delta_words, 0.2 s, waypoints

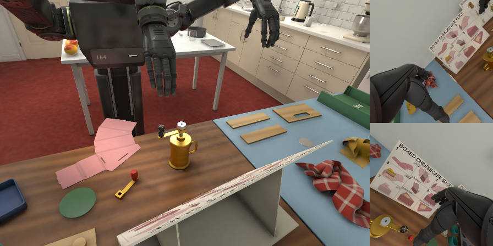R -33 206 437, 0 100 0, 33 0 -94, 81, tips 13 -10 103, 18 89 104, 3 89 105, -11 90 102, -24 88 86. L 229 155 665, 0 100 0, -33 0 94, 81, tips 13 10 103, 18 -89 104, 3 -89 105, -11 -90 102, -24 -88 86. Base. Camera 1316, 4 59 80, 100 -7 0

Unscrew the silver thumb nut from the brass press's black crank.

R right 0 L right 0 tipaway 0 close 13i496500500m501545480r500540492l503528506 B500500500
